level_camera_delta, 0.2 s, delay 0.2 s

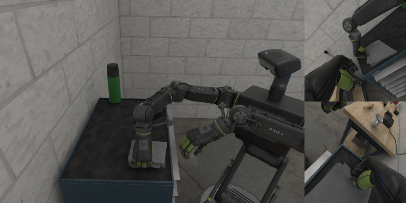R -8 644 613, 1 95 30, 0 30 -95, 0, tips 16 37 124, 22 50 125, 5 48 126, -13 47 122, -28 49 109. L 155 531 561, -17 99 0, 99 17 0, 26, tips 15 -26 124, 21 -67 125, 4 -68 126, -13 -68 122, -28 -70 109. Camera 673, 1 49 87, 100 -2 0

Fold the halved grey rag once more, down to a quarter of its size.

R501505500500500500500t504535482i497480490m500490494r500500500l500501500 L500500500500500500501t500501501i500500500m500500500r500501500l500500500
